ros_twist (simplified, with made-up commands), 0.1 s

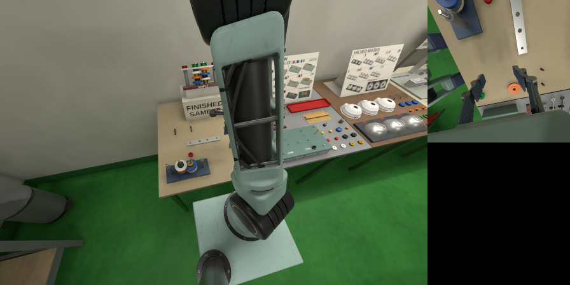R 375 -50 124, -2 1 -100, 100 0 -2, 76. Base. Camera -11 119 704, 54 -13 -83, -23 -97 0

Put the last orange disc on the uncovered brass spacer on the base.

twist: {linear: {x: 0.058, y: -0.211, z: -0.058}, angular: {x: 0.00, y: 0.00, z: 0.00}}
gripper: {position: 0.076}
cmd_vel: {linear: {x: 0.000, y: 0.000}, angular: {z: 0.00}}
